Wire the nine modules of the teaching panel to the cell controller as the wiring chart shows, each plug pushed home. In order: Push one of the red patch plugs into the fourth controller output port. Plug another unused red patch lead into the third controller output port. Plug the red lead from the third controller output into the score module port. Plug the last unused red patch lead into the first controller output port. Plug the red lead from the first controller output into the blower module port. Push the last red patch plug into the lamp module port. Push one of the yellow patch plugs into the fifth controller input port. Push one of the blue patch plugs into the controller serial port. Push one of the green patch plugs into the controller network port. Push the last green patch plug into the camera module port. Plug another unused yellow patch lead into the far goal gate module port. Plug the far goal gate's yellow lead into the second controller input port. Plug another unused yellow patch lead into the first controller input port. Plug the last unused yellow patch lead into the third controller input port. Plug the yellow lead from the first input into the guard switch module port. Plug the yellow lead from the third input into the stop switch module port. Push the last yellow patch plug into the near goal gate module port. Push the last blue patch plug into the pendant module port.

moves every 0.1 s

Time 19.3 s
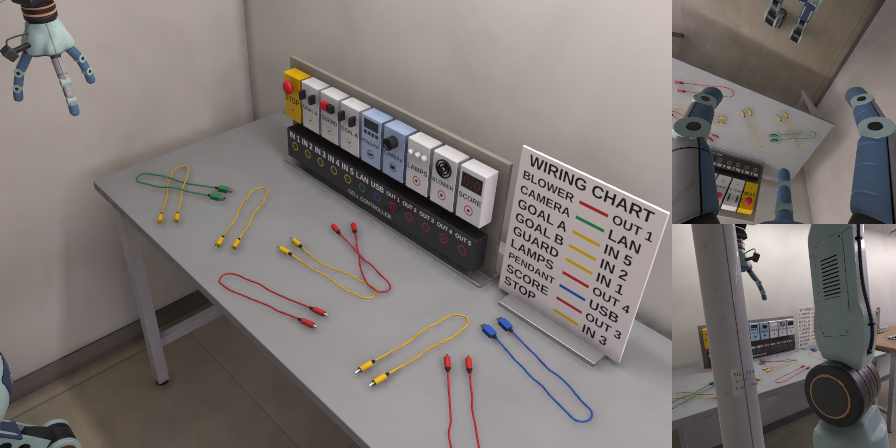C536 R367646563500600500443500582142t500418647i571541647m429541647e322602491

hold
hold
B502497500
B504494500
B505492500
B506490500
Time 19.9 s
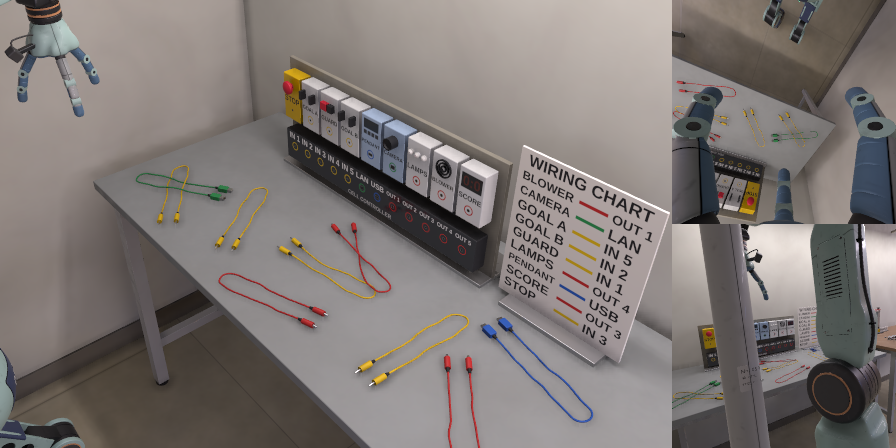C536 R370646562500600500443500582142t500418647i571541647m429541647e325602490

B508487500
B510484500
B512482500
B513480500
B514478500
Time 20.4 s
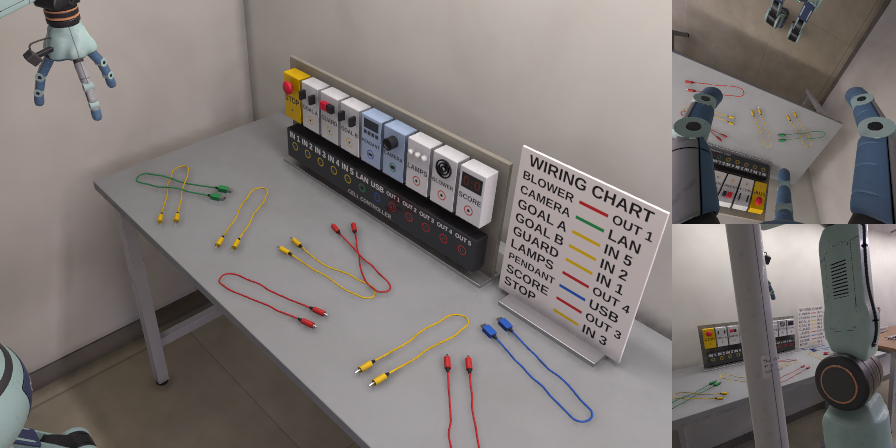C536 R381646558500600500443500582142t500418647i571541647m429541647e335602486

B515476499
B517473499
B519471500
B520470500
B520468500
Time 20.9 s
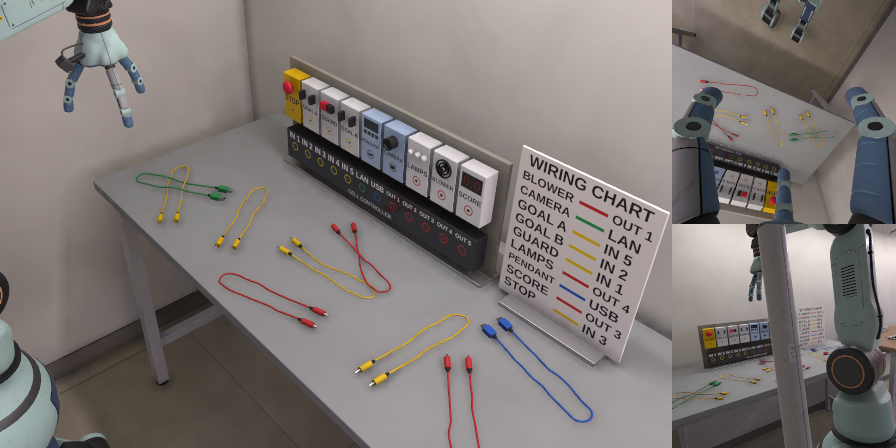C536 R398646551500600500443500583142t500418647i571541647m429541647e351602479

B521467500
B522466500
B523465500
B523463500
B524462499
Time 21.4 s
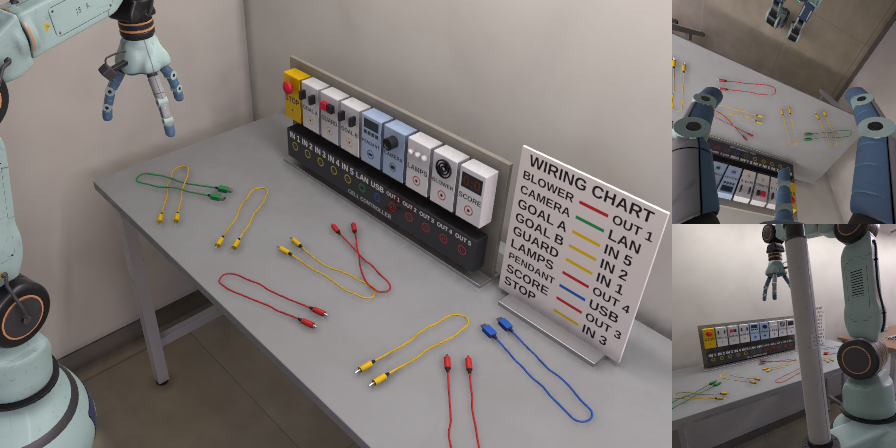C536 R419646542500600500443500583142t500418647i571541647m429541647e372602471

B525461499
B525461500
B525461500
B526460500
B525460500
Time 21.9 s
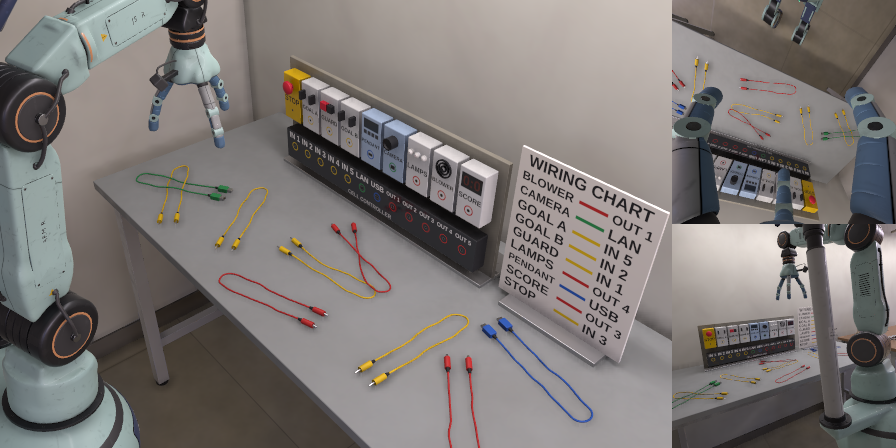C536 R443646531500600500444500583142t500418647i571541647m429541647e395602461

B525460500
B525461499
B525462499
B525462500
B524463500
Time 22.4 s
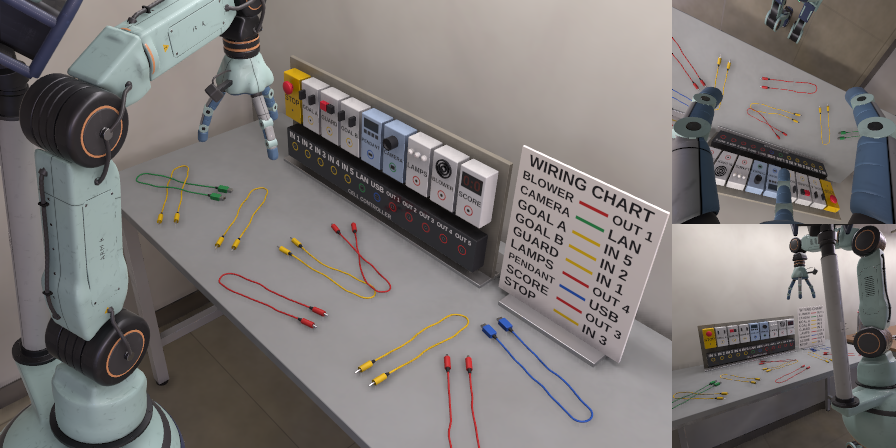C536 R466646522500600500444500583142t500418647i571541647m429541647e419602451

B523463500
B522465500
B521467500
B521467499
B520469499
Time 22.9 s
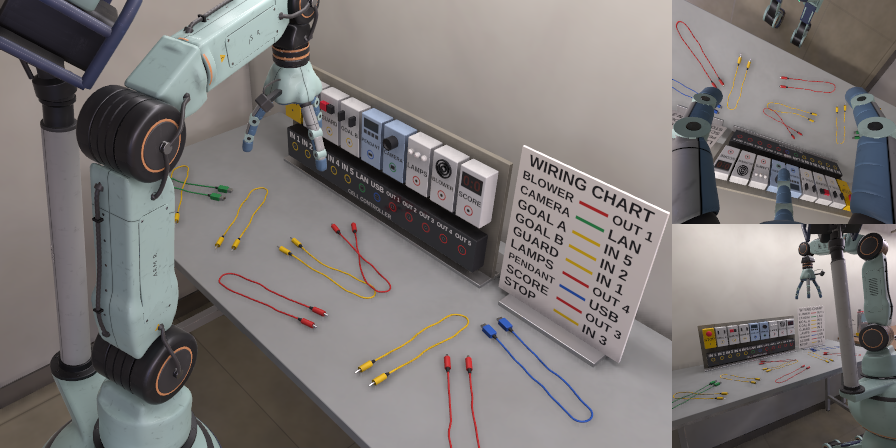C536 R487646513500600500444500583142t500418647i571541647m429541647e440602442

B519470500
B518472500
B517474500
B515477500
B514479500
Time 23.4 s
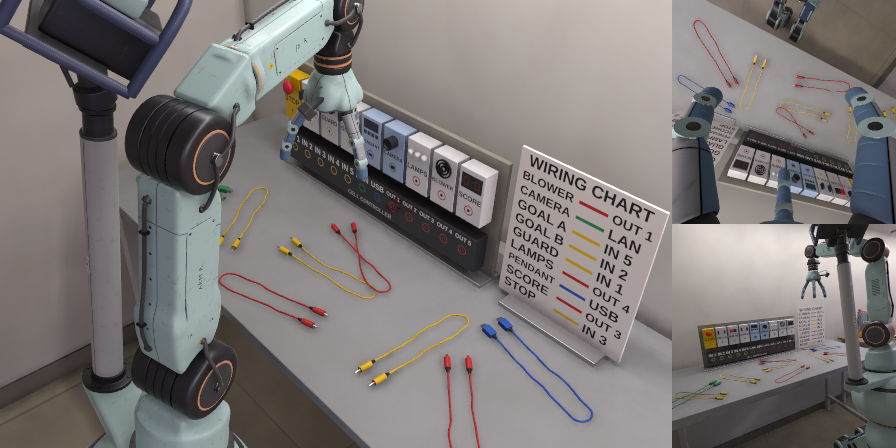C536 R503646506500600500444500583142t500418647i571541647m429541647e456602435

B512481500
B510484500
B509486500
B508488500
B506490500
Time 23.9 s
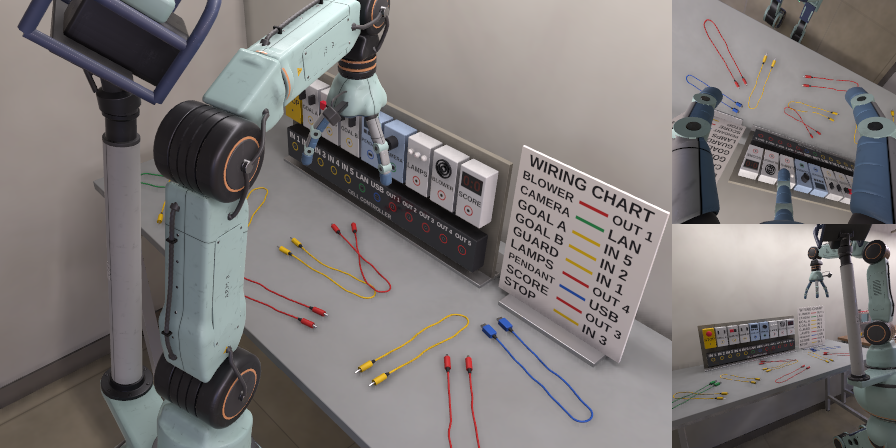C536 R511646502500600500444500583142t500418647i571541647m429541647e465602431

B504493500
B503496500
hold
hold
hold
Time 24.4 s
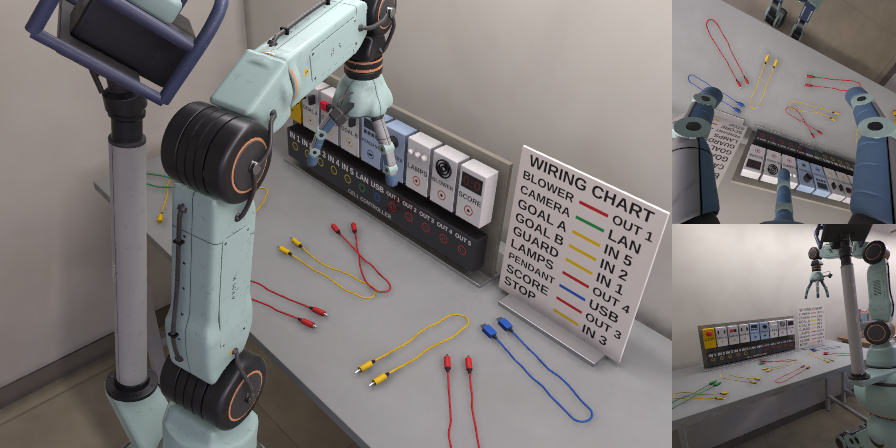C536 R513646502500600500444500583142t500418647i571541647m429541647e468602430

hold
hold
hold
R500505502500502502500t500502500i499499500m501499500
R500511503500505504500t500506502i492495503m508495503
R500517505500508506500t500504500i496498500m504498500
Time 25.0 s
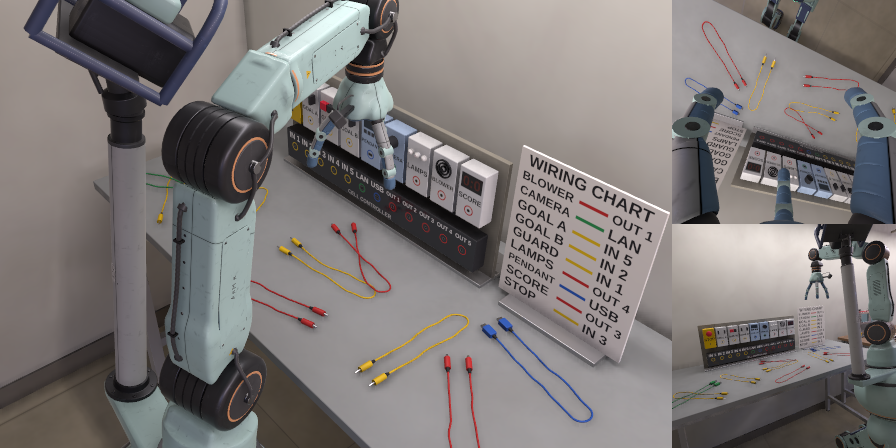C536 R513648502497600500447498585142t500420647i569540647m431540647e468603431

R500521507500511508500t500504499i497498499m503498499
R500524507500513510500t500502499i499500498m501500498
R501525507500514510500t500503499i498499499m502499499
R501525506499514511500t500503500i496498500m504498500
R502524506499515511500t500504500i496498500m504498500
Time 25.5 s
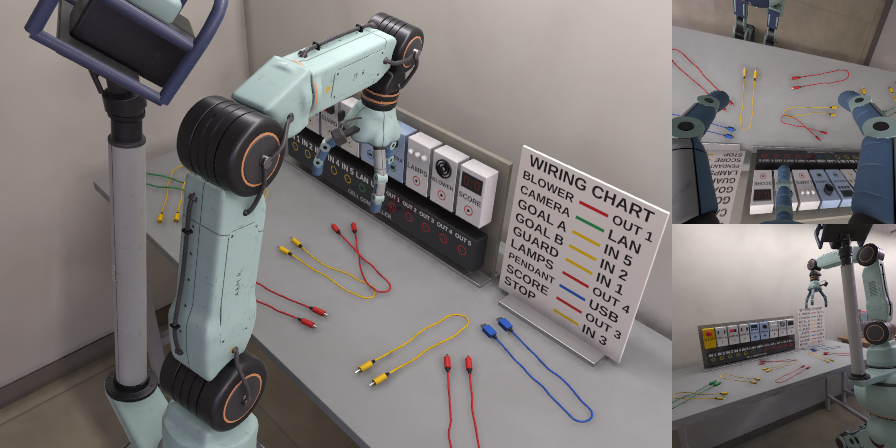C536 R512661506479598502469492595131t500426646i564537647m437537647e472604436

R503524505499515510500t500504500i496498500m504498500
R502523504500515509500t500506500i496498500m504498500
R501523504500515510500t500503500i496498500m504498500
R501521504499515509500t500507500i496498500m504498500
R502520504499515509500t500502500i496497500m504497500
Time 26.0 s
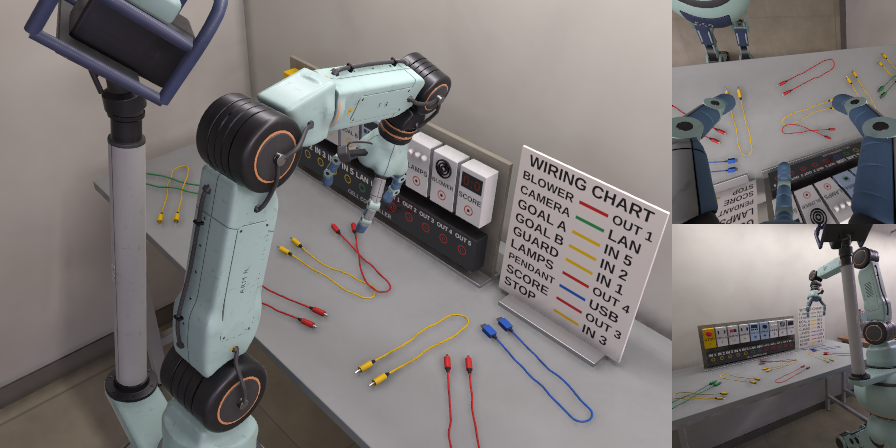C536 R513674509463592509500490600117t500433647i558534647m442533647e477605441

R503519503499515509500t500507500i496497500m504497500
R504518503499515509500t500501500i496497500m504497500
R504517503498515509500t500507500i496498500m504498500
R504517503498515509500t500507500i496498500m504498500
R504518502498515509500t500507500i496498500m504498500
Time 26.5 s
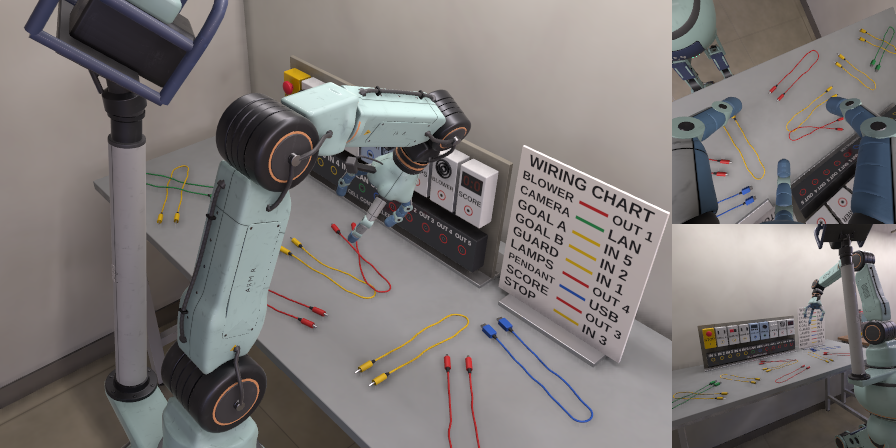C536 R514684511451585519530496595103t500441647i552530647m448530647e482607444

R505516501499515509500t500506500i496498500m504498500
R506516501498516509500t500505500i496497500m504498500
R507516501498516509500t500505500i496497500m504498500
R507515501498515509500t500505500i496497500m504497500
R507515501498515509500t500505500i495498500m504497500
